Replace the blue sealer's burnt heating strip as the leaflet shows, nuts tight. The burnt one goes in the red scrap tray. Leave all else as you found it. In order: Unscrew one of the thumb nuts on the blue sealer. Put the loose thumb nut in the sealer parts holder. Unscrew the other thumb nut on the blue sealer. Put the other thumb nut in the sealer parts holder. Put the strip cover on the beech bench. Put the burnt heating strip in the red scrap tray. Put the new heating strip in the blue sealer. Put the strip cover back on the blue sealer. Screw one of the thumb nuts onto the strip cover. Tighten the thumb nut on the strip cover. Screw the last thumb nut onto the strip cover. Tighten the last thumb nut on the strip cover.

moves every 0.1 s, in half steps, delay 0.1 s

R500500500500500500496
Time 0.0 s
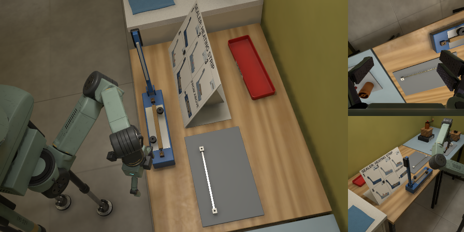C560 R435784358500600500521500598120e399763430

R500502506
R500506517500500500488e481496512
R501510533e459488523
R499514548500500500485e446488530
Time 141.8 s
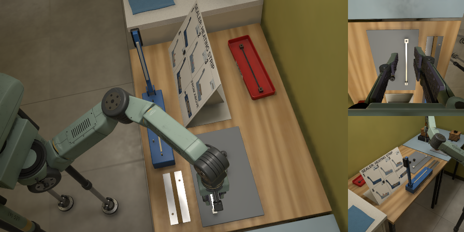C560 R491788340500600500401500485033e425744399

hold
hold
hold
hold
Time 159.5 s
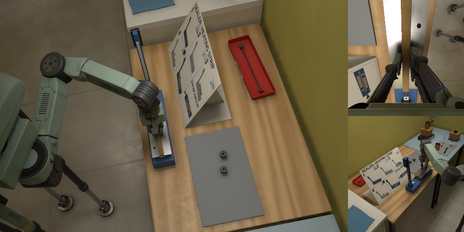C560 R441812414500600499401500483015e360758451

R492508538
R494508531
R495506521
R496504513
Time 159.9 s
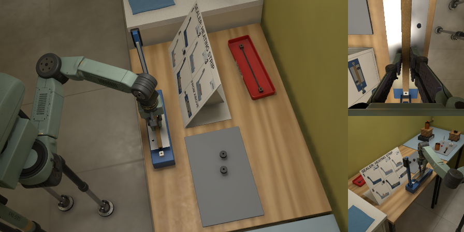C560 R439814422500600500401500483015e355760452

R499502504
hold
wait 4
R501502499
R501504499
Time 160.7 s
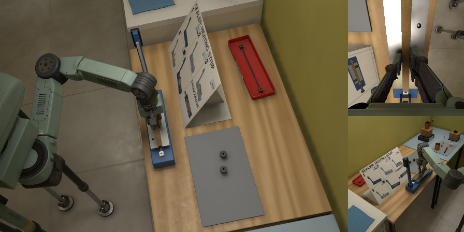C560 R439814423500600500401500483015e354761452

R501506501
R500504500
R500504500
R500506500
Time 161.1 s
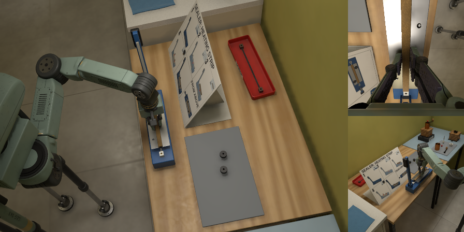C560 R439815423500600500401500483015e354761453

R500506500
R501506499
R501504499
R500504500
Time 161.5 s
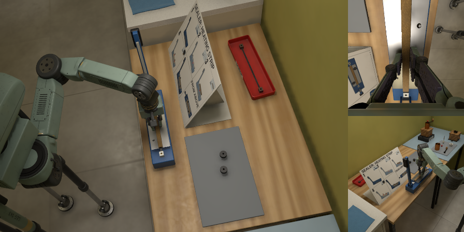C560 R439816423500600500401500483015e354762453

hold
R500500500
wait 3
R500502500
R500506500
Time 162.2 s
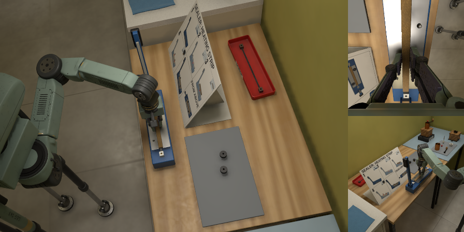C560 R439817423500600500401500483015e354762453

R500508500
R500508500
R500506500
R500506500
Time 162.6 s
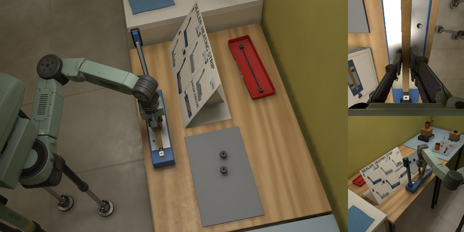C560 R439818423500600500401500483015e354763453

R500504500
R500504500
hold
hold
R500502500500500500519
